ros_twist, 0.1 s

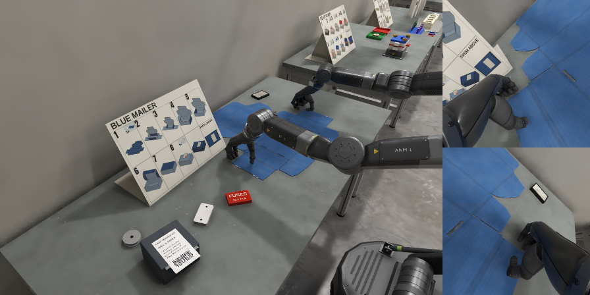R 680 -254 789, -21 1 -98, 98 -7 -21, 22, tips 16 21 107, 17 72 108, 6 44 74, -10 40 66, -22 39 60. L 698 247 800, -15 0 -99, -99 8 15, 65, tips 15 -7 124, 21 -87 125, 4 -86 125, -12 -88 122, -27 -88 110. Base. Camera 198 1049 1550, 48 -64 -60, -79 -61 1

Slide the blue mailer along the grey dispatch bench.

right_twist: {linear: {x: -0.004, y: 0.000, z: -0.025}, angular: {x: 0.00, y: 0.00, z: 0.00}}
right_gripper: {position: 0.022}
right_thumb: {thumb_x: 0.000, thumb_y: 0.000, thumb_z: 0.000}
right_index: {index_x: 0.000, index_y: 0.000, index_z: 0.000}
right_middle: {middle_x: 0.000, middle_y: 0.000, middle_z: 0.000}
right_ring: {ring_x: 0.000, ring_y: 0.000, ring_z: 0.000}
right_little: {little_x: 0.000, little_y: 0.000, little_z: 0.000}
left_twist: {linear: {x: 0.000, y: 0.000, z: 0.000}, angular: {x: 0.00, y: 0.00, z: 0.00}}
left_gripper: {position: 0.066}
left_thumb: {thumb_x: 0.000, thumb_y: 0.000, thumb_z: 0.000}
left_index: {index_x: 0.000, index_y: 0.000, index_z: 0.000}
left_middle: {middle_x: 0.000, middle_y: 0.000, middle_z: 0.000}
left_ring: {ring_x: 0.000, ring_y: 0.000, ring_z: 0.000}
left_little: {little_x: 0.000, little_y: 0.000, little_z: 0.000}
cmd_vel: {linear: {x: 0.000, y: 0.000}, angular: {z: 0.00}}
